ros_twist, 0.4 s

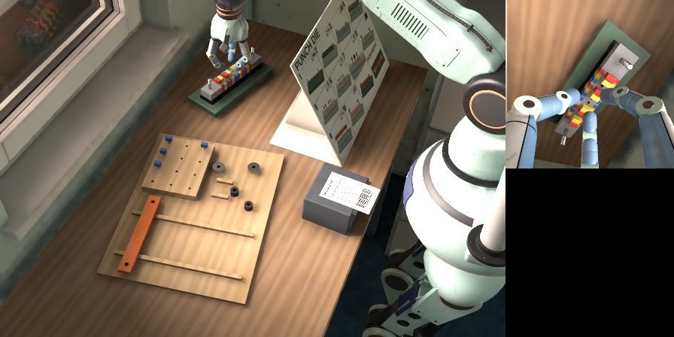R 625 -179 111, 0 0 -100, 98 -22 0, 27, tips 0 -22 146, 19 11 146, -18 10 147. Base. Camera 85 963 1149, 25 -61 -75, -92 -40 1

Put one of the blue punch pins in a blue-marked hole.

twist: {linear: {x: -0.045, y: 0.261, z: -0.009}, angular: {x: 0.01, y: 0.00, z: 0.47}}
gripper: {position: 0.015}
thumb: {thumb_x: 0.000, thumb_y: 0.013, thumb_z: -0.004}
index: {index_x: -0.015, index_y: -0.009, index_z: -0.006}
middle: {middle_x: 0.014, middle_y: -0.007, middle_z: -0.007}
cmd_vel: {linear: {x: 0.000, y: 0.000}, angular: {z: 0.000}}
